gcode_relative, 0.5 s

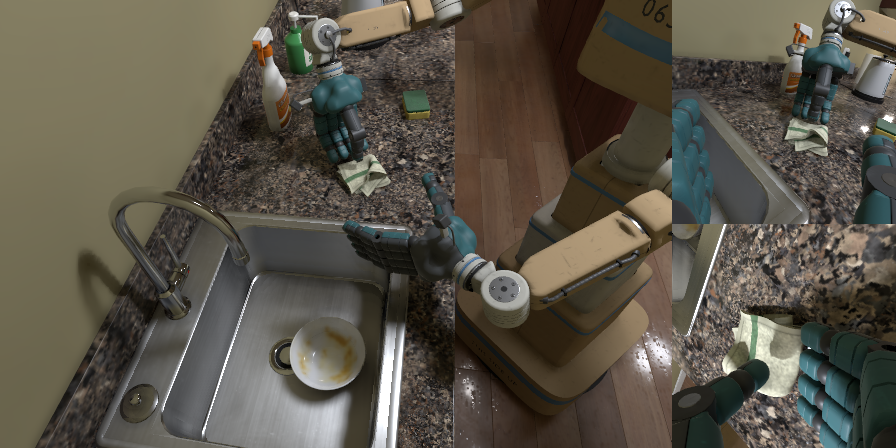R 505 -436 927, 7 45 -89, -13 -88 -46, 30, tips 0 -29 180, 43 27 184, 14 27 184, -14 27 184, -43 27 184. L 592 -168 991, 0 -99 -11, -97 -2 23, 156, tips 0 97 180, 43 -93 183, 14 -93 183, -14 -93 183, -43 -93 183. Camera 974 258 1650, -32 -56 -77, -81 58 -8

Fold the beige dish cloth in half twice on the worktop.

T1 G91 G1 X-0.9 Y9.3 Z27.5 A-10.9 B1.4 C0.1 S46.9
T1 M100 (thumb) 0.0 -10.1 0.2
T1 M100 (index) 0.0 11.0 0.1
T1 M100 (middle) 0.0 11.0 0.1
T1 M100 (ring) 0.0 11.0 0.1
T1 M100 (little) 0.0 11.0 0.1
